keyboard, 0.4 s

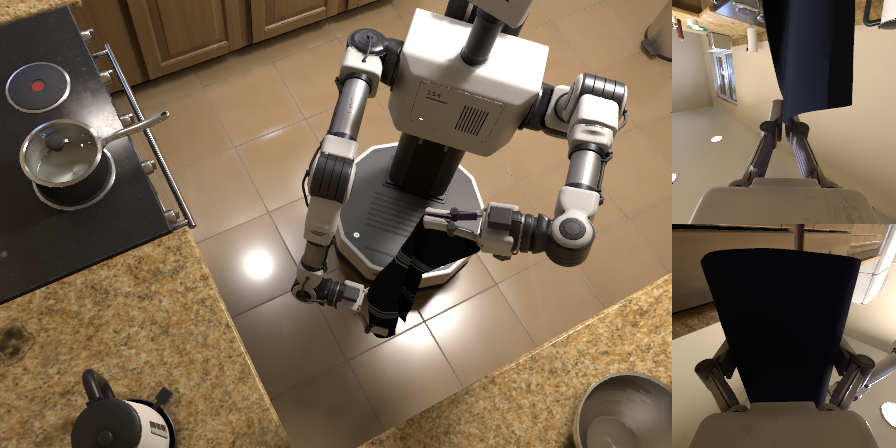R 254 1476 450, 95 -5 -30, 30 0 95, 95. L 238 958 456, -93 26 26, -27 0 -96, 2. Camera 2317, 7 91 42, 100 -8 0

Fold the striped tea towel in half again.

R> d3 f25 s1 L> x2
